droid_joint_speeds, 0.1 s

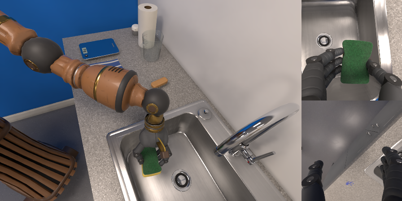R joints 54 0 62 0 -115 -90, 700 -235 1114, 0 0 -100, 0 100 0, 126, tips 0 -75 145, 23 74 147, 0 74 147, -23 74 147. L joints 52 1 36 -159 79 -148, 747 170 959, 15 -34 -93, -83 -56 7, 47, tips 0 38 145, 23 -26 147, 0 -26 147, -23 -26 147. Torso joints 906. Camera 766 7 1507, -16 58 -80, 93 35 6

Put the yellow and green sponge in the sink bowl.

[0.00, -0.01, 0.00, -0.01, 0.00, 0.00, 0.00, 0.000, 0.000, 0.000, 0.000, 0.000, 0.000, 0.000, 0.000, 0.000, 0.000, 0.000, 0.000, 0.01, 0.01, -0.02, 0.01, -0.01, -0.01, 0.75, 0.000, 0.011, -0.011, 0.000, 0.000, 0.000, 0.000, 0.000, 0.000, 0.000, 0.000, 0.000, 0.000]
